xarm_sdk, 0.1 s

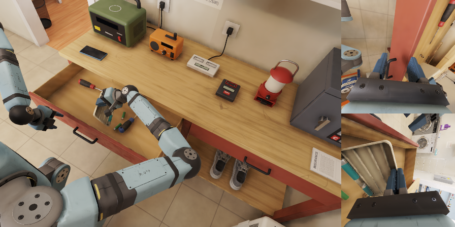R 505 -11 163, -36 78 -52, -22 47 86, 2. L 338 112 124, 50 0 -87, 87 0 50, 50. Camera 115 -524 948, 54 21 -82, 48 -87 9
right.set_servo_cartesian([504.6, -11.2, 163.2, 121.1, 0.1, -155.3])
right.set_gripper_position(18)
left.set_servo_cartesian([337.8, 112.5, 123.5, 149.9, 0.2, 89.9])
left.set_gripper_position(450)

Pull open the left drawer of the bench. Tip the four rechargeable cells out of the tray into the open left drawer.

right.set_servo_cartesian([509.3, -25.8, 170.7, 111.6, -0.1, -155.2])
right.set_gripper_position(0)
left.set_servo_cartesian([337.6, 112.8, 123.0, 149.9, 0.2, 89.9])
